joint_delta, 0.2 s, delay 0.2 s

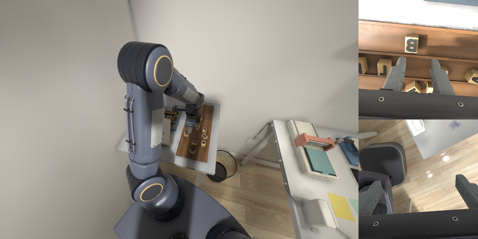R joints 33 -6 16 69 -19 110 -25, 296 -420 1234, 0 0 -100, 0 -100 0, 110. L joints -21 27 -28 114 -12 41 116, 407 238 872, 0 0 -100, 93 38 0, 36. Torso joints 477. Base. Head 36 52. Camera 33 44 1484, 50 36 -79, 59 -81 0

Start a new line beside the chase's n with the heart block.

R500501500497500502500500 L419525523527501483607500 T499 B500500500 E499500
